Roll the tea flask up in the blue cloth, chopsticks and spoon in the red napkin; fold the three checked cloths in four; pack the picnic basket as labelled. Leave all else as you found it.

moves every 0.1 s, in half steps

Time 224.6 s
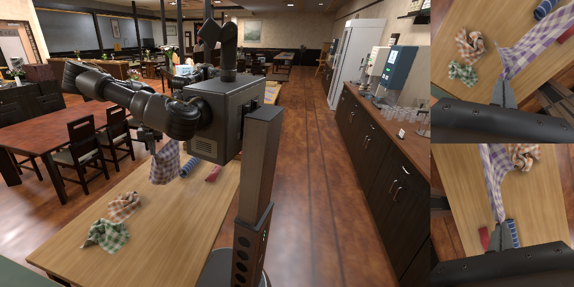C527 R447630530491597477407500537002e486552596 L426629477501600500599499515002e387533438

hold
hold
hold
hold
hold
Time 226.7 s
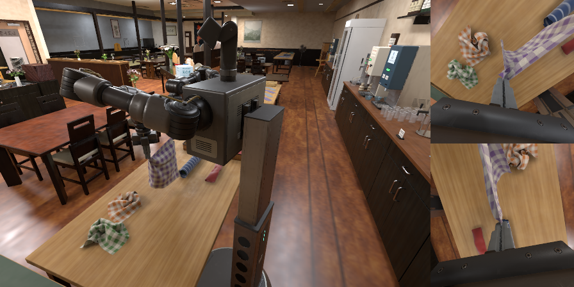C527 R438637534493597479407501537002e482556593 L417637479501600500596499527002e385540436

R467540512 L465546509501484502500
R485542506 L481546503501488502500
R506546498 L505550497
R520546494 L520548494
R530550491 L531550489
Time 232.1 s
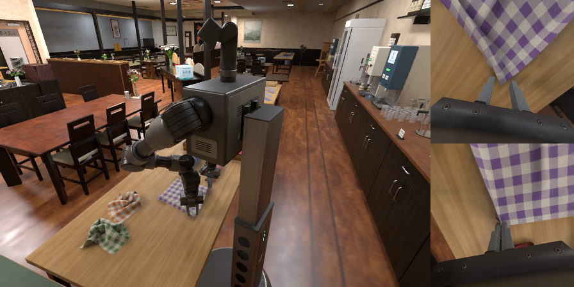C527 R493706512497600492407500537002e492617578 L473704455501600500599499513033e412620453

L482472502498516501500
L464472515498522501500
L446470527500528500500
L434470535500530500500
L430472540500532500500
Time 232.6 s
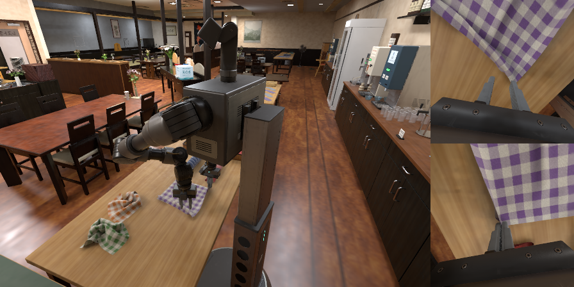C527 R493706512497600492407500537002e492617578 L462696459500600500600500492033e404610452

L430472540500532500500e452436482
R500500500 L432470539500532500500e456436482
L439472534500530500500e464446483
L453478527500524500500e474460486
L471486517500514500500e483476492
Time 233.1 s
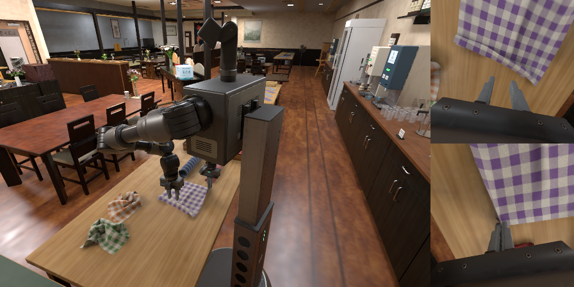C527 R493706512497600492407500537002e492617578 L446690468500600499594500466033e394596448

L488494508e493490497
L497498502e497498499
Le500498500
hold
hold
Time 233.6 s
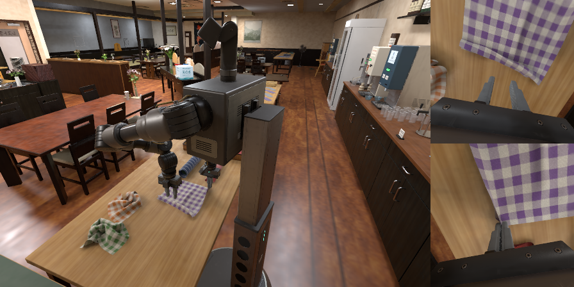C527 R493706512497600492407500537002e492617577 L445689469500600499593500464033e393594448

R503502501500500500514
R504502499500500500513
R506502498
R506500498500500500506
R507502500
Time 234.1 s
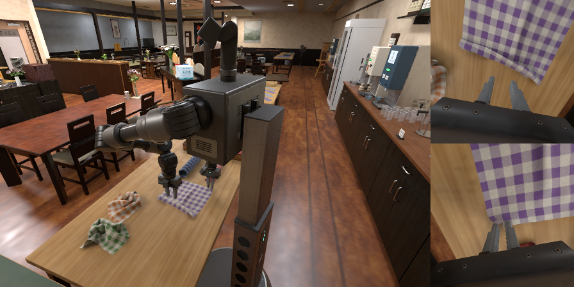C527 R494706512497600492407500537015e493618578 L445689469500600499593500464033e393595448

R507502500500500500512
R509496499502500499500
R509488499503500498504
R509480499507500496500
R506476501509500496500
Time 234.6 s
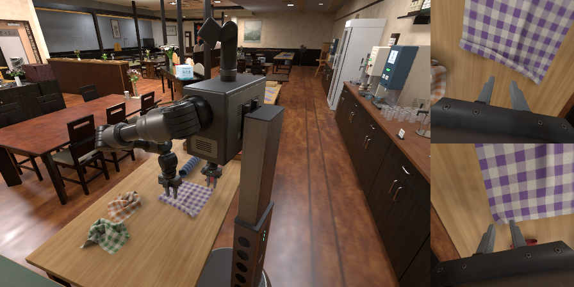C527 R496704511498600494407500537031e491617575 L445689469500600499593500464033e393595448

R490474510511500498500 L494502502
R474476518508500497500 L487502506
R454478529 L476502511
R440480536e481456525 L470502516
R430480540e485452527 L466504518
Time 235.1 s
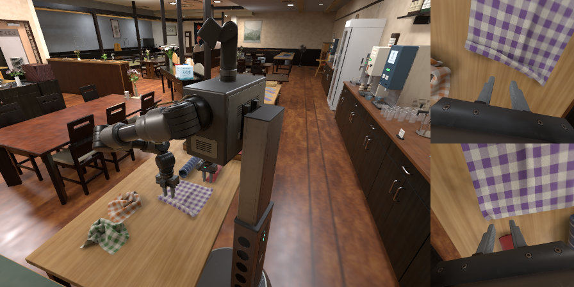C527 R488698517500600500407500537031e483610575 L440689471500600499593500464033e392593446

R429482538 L466504518
R428482539 L467502515
R430484540 L470502516
R428488539 L470504520
R427492538 L468508524
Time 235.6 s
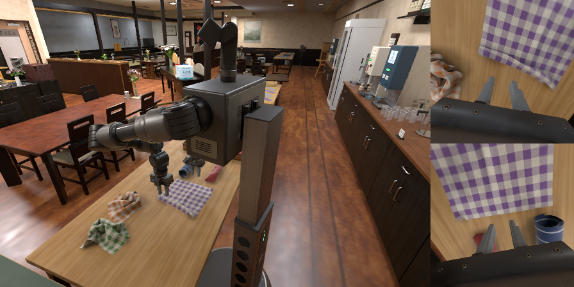C527 R469694527500600500407500537031e481600581 L432690476500600499593500464033e390592443

R424496535 L466512528
R421500530 L464514529e501494504
R420502528 L465514531e500494507
R421502530 L464512529e502496506
R434502528 L471510525e502500506
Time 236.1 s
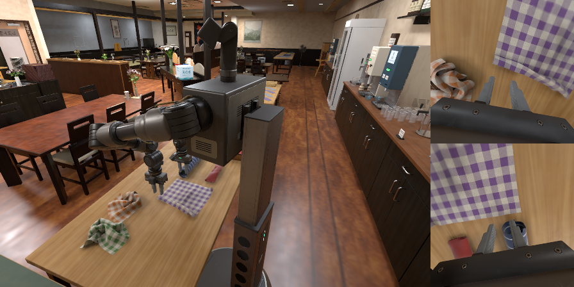C527 R449694535500600500407500537031e478595580 L423694483500600499593500464033e390591444

R451502521 L479508519
R476502511 L490504510
L498500504
hold
hold
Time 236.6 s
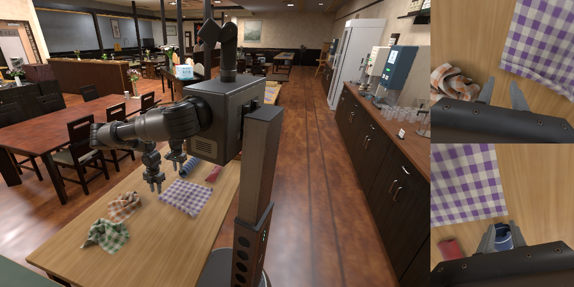C527 R443695537500600500407500537031e476595578 L420695486500600499593500464033e390591445

hold
R494524492 L503514508500500500503
R487546485e488526467 L506526515
R485558481e485532460 L508532519500500500496
R483552482 L506530520
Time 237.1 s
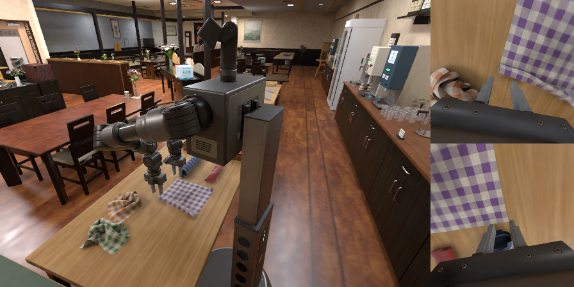C527 R440702535500600500407500537031e474599573 L421699488500600499593500464036e393594447

R492538488 L505520511
R497520495
R502512499 L501500502
R502510499
R500508500
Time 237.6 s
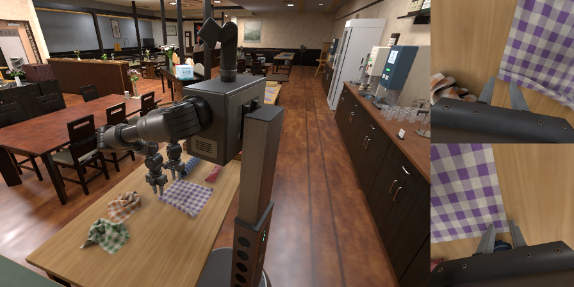C527 R440709533500600500407500537031e474603570 L421701490500600499593500464031e394596449

R500508500500500500495
R503506501
R506504498500500500491
R506502498
R508502497500500500495
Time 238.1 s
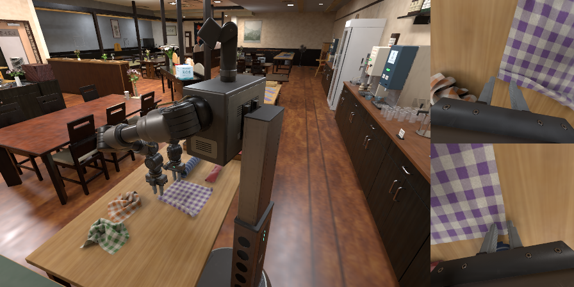C527 R440710533500600500407500537022e474604569 L421701490500600499593500464031e394596449

R506502498
R506502498500500500496
R506502498
R506502498502500499497
R506502498
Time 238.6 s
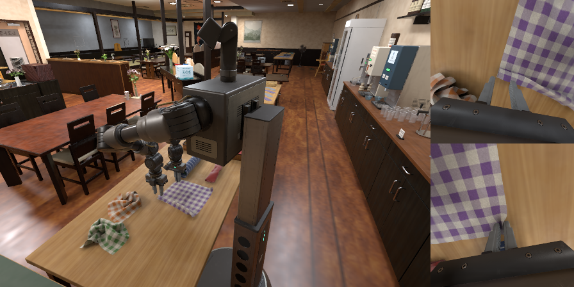C527 R442710533500600500407500537009e475604570 L421701490500600499593500464031e394596449

R506502498500500500497
R506502498
R506502498500500500504 L500500500
hold
hold
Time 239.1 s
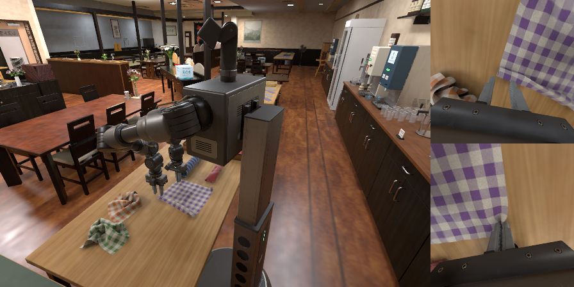C527 R443710532500600500407500537005e475604570 L421701490500600499593500464031e394596449

hold
R500502500500500500497
hold
hold
R500502500500500500504
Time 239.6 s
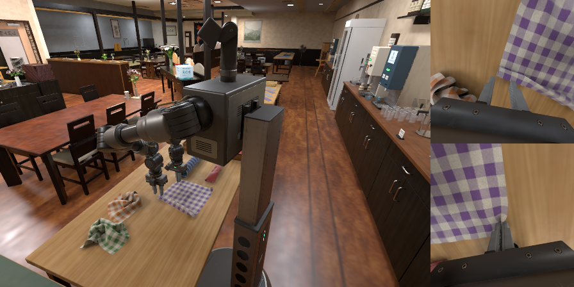C527 R443710532500600500407500537002e475604570 L421701490500600499593500464031e394596449

R500502500500500500495
hold
hold
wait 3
L501504502
L502510503
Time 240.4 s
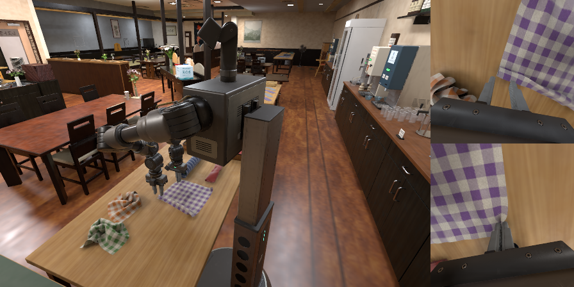C527 R443710532500600500407500537002e475604570 L421702490500600499593500464031e394596449

L502516506
L503520508
L502520506
L502516503
L501514502
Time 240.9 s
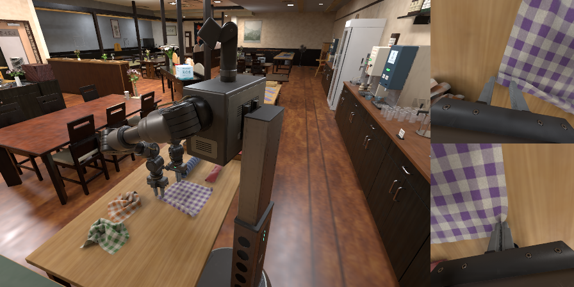C527 R443710532500600500407500537002e475604570 L422707491500600499593500464031e396599450

L500510500
L498510501
L497510499
L498508497
L496506491
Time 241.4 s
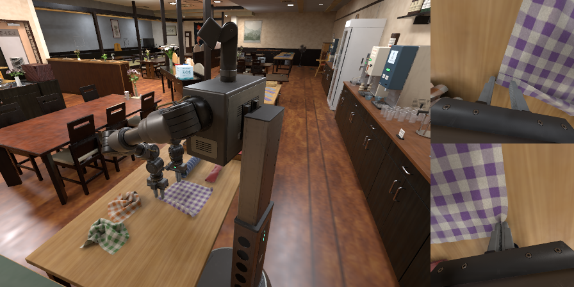C527 R443710532500600500407500537002e475604570 L421709491500600499593500464031e397601450

L494504487
L493502483
L492500481
L492500481
L492502481
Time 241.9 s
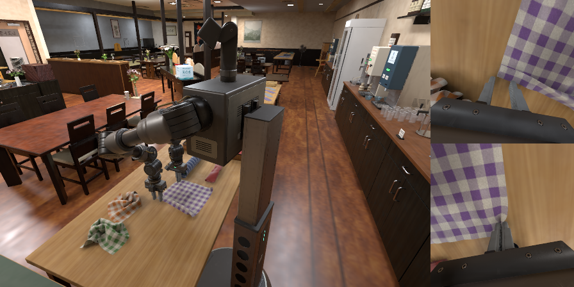C527 R443710532500600500407500537002e475604570 L420709487500600499593500464031e395601446

L491502480
L491500480e490492485
L491500480
L491500480
L492500481
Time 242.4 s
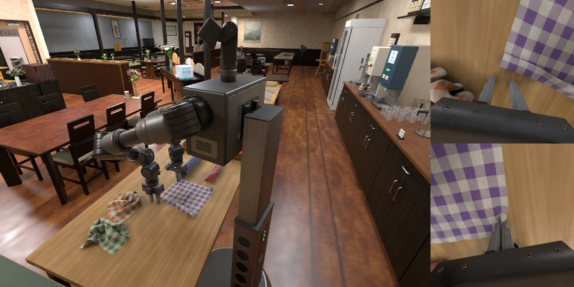C527 R443710532500600500407500537002e475604570 L418710481500600499593500464031e393600442

L493500486
L493500490
L496500493
hold
hold
hold
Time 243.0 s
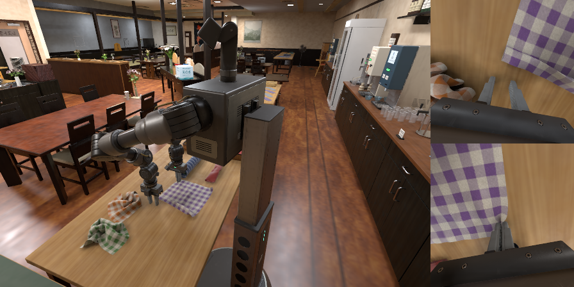C527 R443710532500600500407500537002e475604570 L416710479500600499593500464031e392600439

L503490505
L506482508
L505476511
L506478513
L511484527
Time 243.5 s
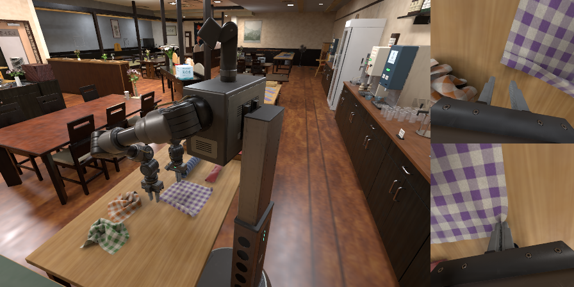C527 R443710532500600500407500537002e475604570 L417705481500600500593500464031e391598441

L517492539
L519496545
L519500545e519500543
L513506530
L505512511
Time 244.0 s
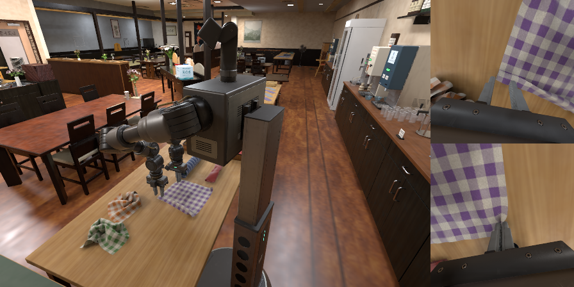C527 R443710532500600500407500537002e475604570 L422705491500600499593500464031e395598450

L499514498
L499514498
L500514500
L501514502
L498512501
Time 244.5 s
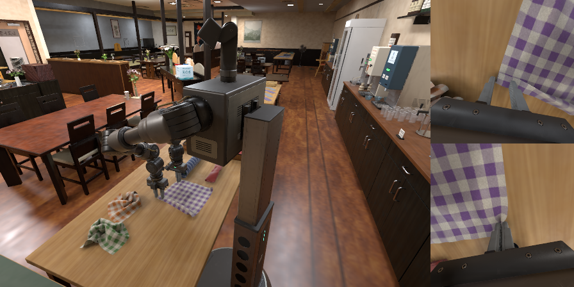C527 R443710532500600500407500537002e475604570 L422708491500600499593500464031e397601450

L500512500
hold
hold
L497504495
L495504489
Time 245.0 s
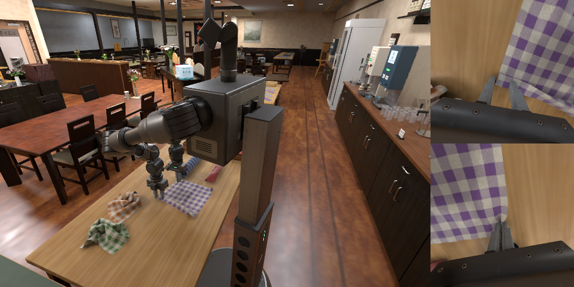C527 R443710532500600500407500537002e475604570 L421710491500600500593500464031e397601450

L493504486
L493506486
L493506486
L493506483
L493506483
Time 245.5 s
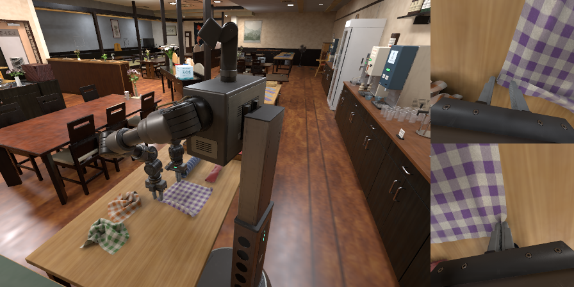C527 R443710532500600500407500537002e475604570 L420710488500600500593500464031e396601447

L492506484
L494506487
hold
hold
hold
L497502492
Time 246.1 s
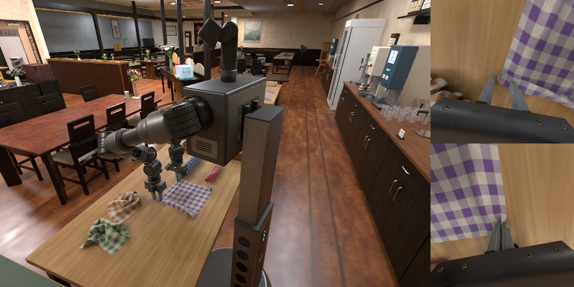C527 R443710532500600500407500537002e475604570 L420710487501600500593500464031e395601446

L498498494
L499494496
L501490497
L501486494
L502484489
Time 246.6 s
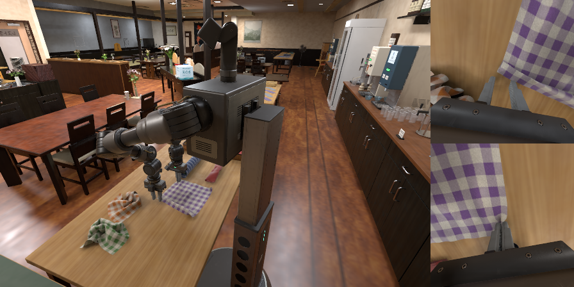C527 R443710532500600500407500537002e475604570 L420707485500600500593500464031e394600445

L502484482
L501482477
L503482476e487482485
L508482476e487484485
L510482469e487486480
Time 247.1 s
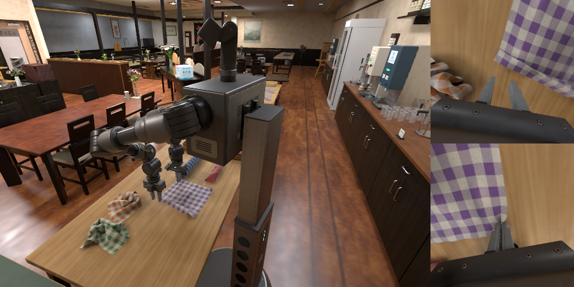C527 R443710532500600500407500537002e475604570 L421703479500600500593500464031e391597441

L516480463
L520480458
L522484454
L520486455
L516488463
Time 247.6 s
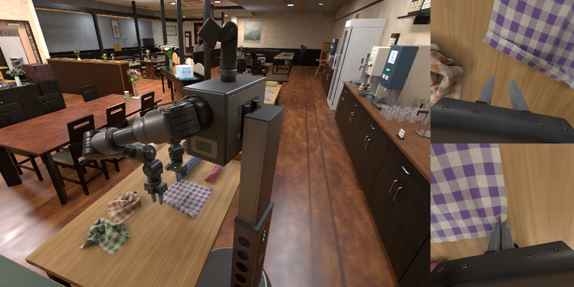C527 R443710532500600500407500537002e475604570 L426698468500600500593500464031e388595434

L511490473
L505494487
hold
L500500500
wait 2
L516508506500508500504
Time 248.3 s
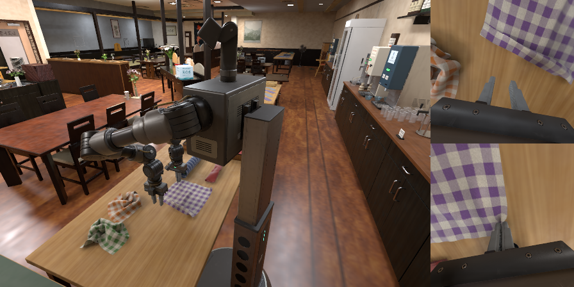C527 R443710532500600500407500537002e475604570 L427697466500600499593500464031e388595432

L532518512500514500500
L543522514500516500500
L542520515500516500500
L538520513500516500500e521520534
L535522512500516500500e521520534
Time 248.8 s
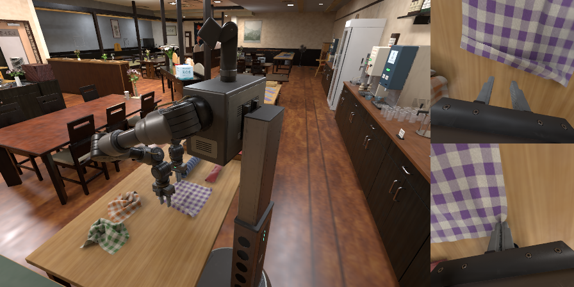C527 R443710532500600500407500537002e475604570 L436702469500600499588500452035e392600440

L538522513500516500500e524522532
L538520513500514500504e524522528
L526516509e517516518
L511512505
L503510501
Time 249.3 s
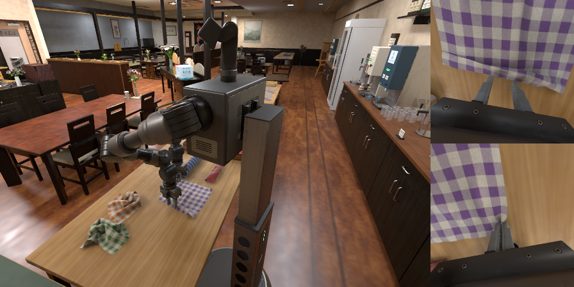C527 R443710532500600500407500537002e475604570 L443707472500600499583500444039e397605446

L502512499500502500497
L500512500
L501510502500500500500
L501508502
L501508502
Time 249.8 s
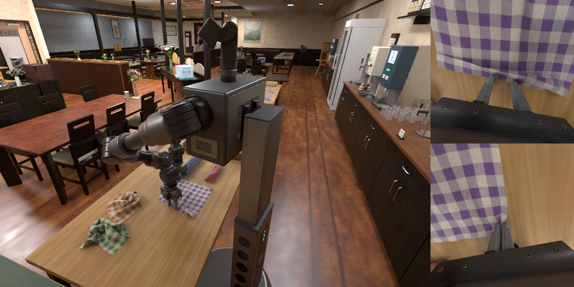C527 R443710532500600500407500537002e475604570 L444710472500600499583500444036e398607445

L500506500
hold
hold
L500504500500500500494
hold
hold
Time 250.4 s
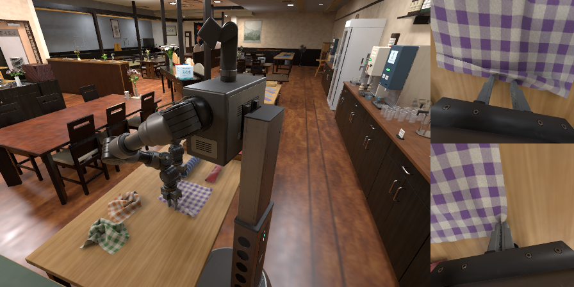C527 R443710532500600500407500537002e475604570 L444710472499600500583500444030e398607445

L500504500
L500504500499500498494
hold
L500506500
hold
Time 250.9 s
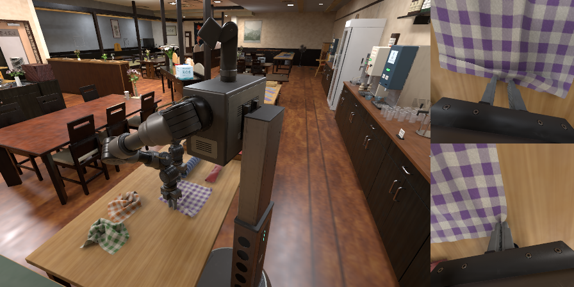C527 R443710532500600500407500537002e475604570 L444710472500600500583500444024e398607445

L500506500500500500495
hold
L501506497
hold
L501506497499500498494
hold
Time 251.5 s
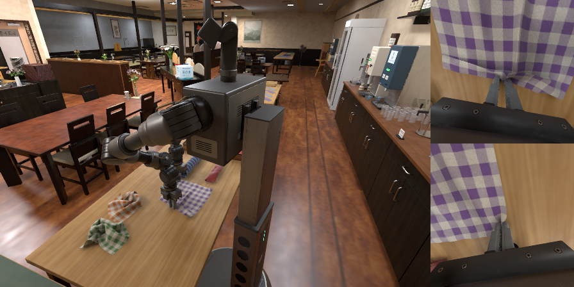C527 R443710532500600500407500537002e475604570 L444710472500600500583500444014e398607445

hold
L501506497498500501500
L501506497498500501495
hold
hold
hold
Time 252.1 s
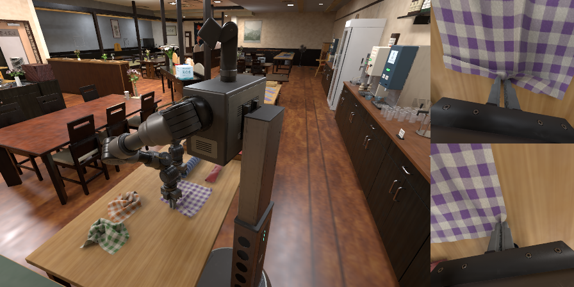C527 R443710532500600500407500537002e475604570 L444710472500600500583500444009e398607445

L501506497499500498497
L501504497
L499504498498500501503
L499504498498500501500
L501504497498500501497
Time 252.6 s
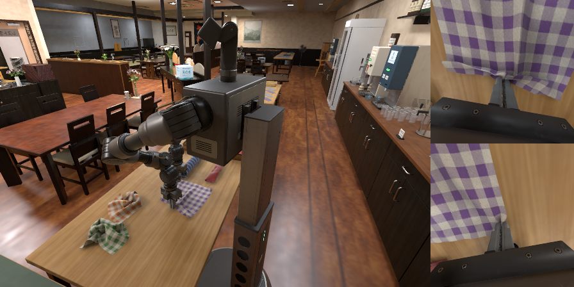C527 R443710532500600500407500537002e475604570 L444710472500600500583500444004e398607445

hold
hold
L500504500499500498500
hold
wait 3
L499502498
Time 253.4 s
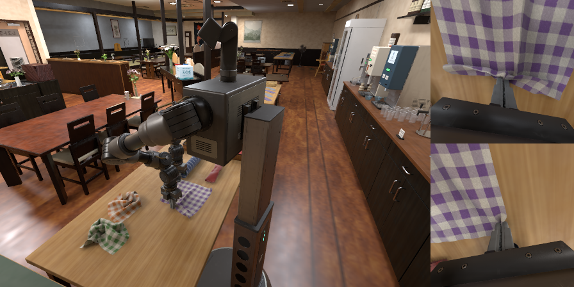C527 R443710532500600500407500537002e475604570 L444710472500600500583500444002e398607445

L499498498
L497494499
L497490499
L497488499
L497486499
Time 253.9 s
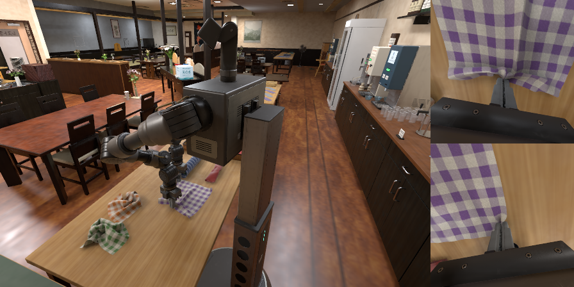C527 R443710532500600500407500537002e475604570 L443708472500600500583500444002e397606445

L496482501
L493480500
L492476498
L492474498
L490472500
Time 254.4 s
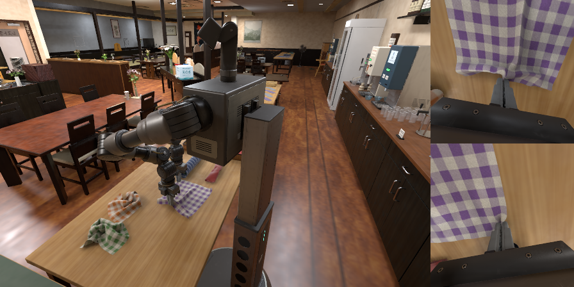C527 R443710532500600500407500537002e475604570 L442702471500600500583500444002e395602444

L490472500e489474505
L492476498
L491480497
L492484496
L491488494
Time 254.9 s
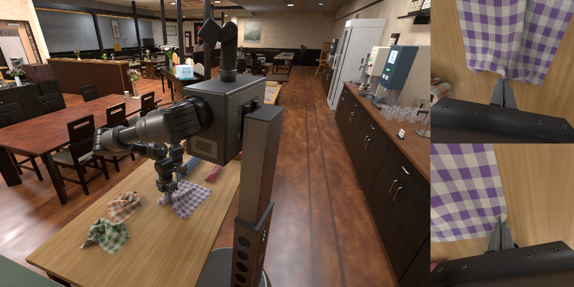C527 R443710532500600500407500537002e475604570 L439696471500600500583500444002e392597444

L492492496
L495496496
L497498499
hold
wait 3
L502506499
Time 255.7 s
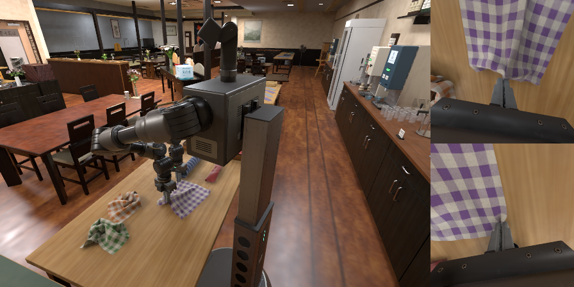C527 R443710532500600500407500537002e475604570 L438695470500600500583500444002e391596443

L502514496
L503522493
L502526492
L502526492
L503526493
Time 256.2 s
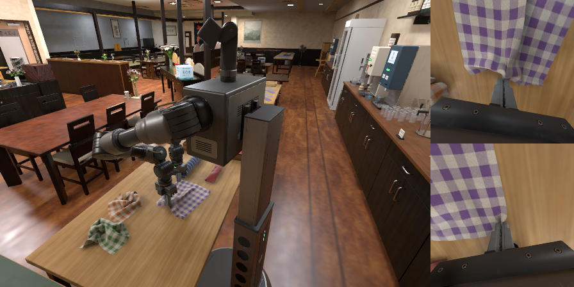C527 R443710532500600500407500537002e475604570 L439701469500600499583499444002e393600441

L502524496
L502524496
L503524498
L502522499500500500515
L503518498500500500508
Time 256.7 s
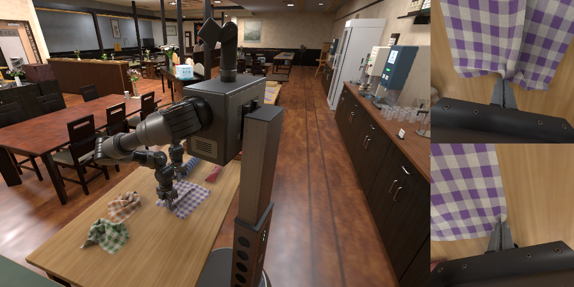C527 R443710532500600500407500537002e475604570 L439707468500600499583499444002e394605440

L502514499500500500516
L500508500
L498504501e501498504
L500502500
L500500500501500502509
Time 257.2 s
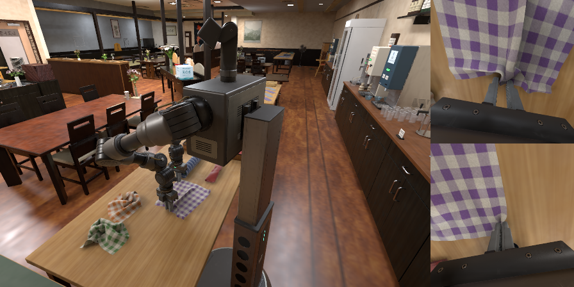C527 R443710532500600500407500537002e475604570 L440709467500600499583499444018e395606440

hold
L500500500500500500510
hold
hold
L500496500
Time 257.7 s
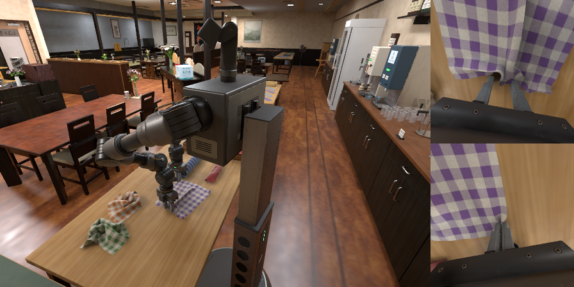C527 R443710532500600500407500537002e475604570 L440709467500600500583500444037e395606440

L499488498
L498478497
L495472496500500500497
L483466504500494500507
L469462514500486500504
